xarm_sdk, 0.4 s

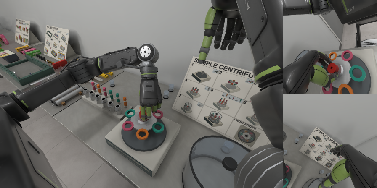R 522 -214 421, 0 0 -100, 100 0 0, 96, tips 15 -12 123, 21 106 124, 4 106 125, -13 107 122, -28 104 102. L 434 -72 166, 0 -1 -100, 74 67 0, 17, tips 26 -30 123, 23 -69 126, 5 -53 122, -10 -43 56, -22 -42 51. Base. Camera 164 -306 550, 57 54 -62, 67 -74 -3
right.set_servo_cartesian([522.0, -213.6, 420.9, -179.8, -0.1, 90.1])
right.set_gripper_position(850)
right.move_thumb(14.9, -11.9, 123.1)
right.move_index(21.1, 105.6, 124.2)
right.move_middle(3.9, 106.2, 125.3)
right.move_ring(-12.6, 106.7, 121.6)
right.move_little(-28.2, 104.4, 102.2)
left.set_servo_cartesian([434.4, -71.6, 166.2, -179.8, 0.6, 132.3])
left.set_gripper_position(147)
left.move_thumb(26.1, -29.8, 123.0)
left.move_index(23.2, -69.5, 125.8)
left.move_middle(4.8, -53.3, 122.1)
left.move_ring(-9.8, -43.1, 55.7)
left.move_little(-21.6, -41.9, 51.1)
base.move(0.0, 0.0, 0.0)

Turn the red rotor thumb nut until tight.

right.set_servo_cartesian([519.7, -213.3, 421.8, -179.9, 0.0, 90.1])
left.set_servo_cartesian([427.0, -69.4, 167.7, -179.9, -0.2, 115.5])
left.set_gripper_position(0)
left.move_thumb(17.5, -59.0, 112.8)
left.move_index(21.2, -45.6, 119.4)
left.move_middle(5.4, -47.4, 118.8)
left.move_ring(-9.9, -43.4, 55.5)
left.move_little(-21.1, -41.4, 51.6)
base.move(-0.3, -0.3, -0.1)
